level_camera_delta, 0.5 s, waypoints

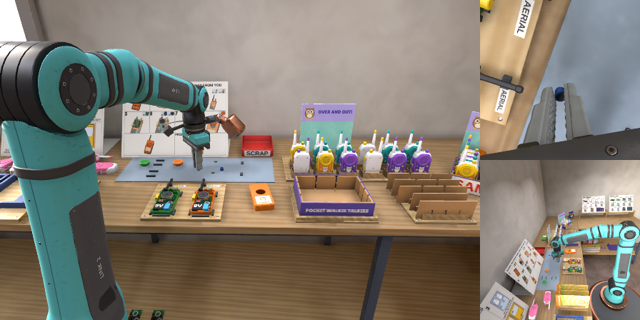R -149 472 944, 0 100 -1, -53 1 85, 11. Base. Camera 523, -1 43 90, 100 2 0

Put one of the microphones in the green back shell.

R457473381500425500496 B500500500
